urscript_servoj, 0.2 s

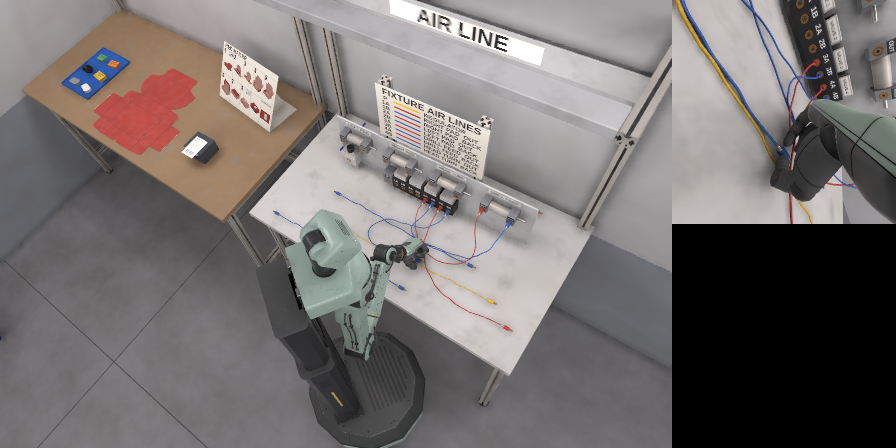R joints -50 -14 126 -26 -76 -8, 397 226 4, 32 -35 -88, 69 72 -3, 9, tips 23 36 129, 24 76 131, 8 52 90, -13 49 80. Torso joints 698. Base. Camera 40 -617 1925, 4 51 -86, 93 -33 -15
servoj([-0.8781, -0.2487, 2.1982, -0.4476, -1.3269, -0.1329])
rq_move(236)
set_thumb([0.023, 0.036, 0.129])
set_index([0.024, 0.076, 0.131])
set_middle([0.008, 0.052, 0.090])
set_ring([-0.013, 0.049, 0.080])
set_torso([0.698])
set_base([0.000, 0.000, 0.0000])

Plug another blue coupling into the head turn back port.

servoj([-0.8782, -0.2491, 2.1972, -0.4480, -1.3252, -0.1316])
rq_move(235)
set_ring([-0.013, 0.048, 0.080])
set_base([0.000, 0.000, -0.0001])
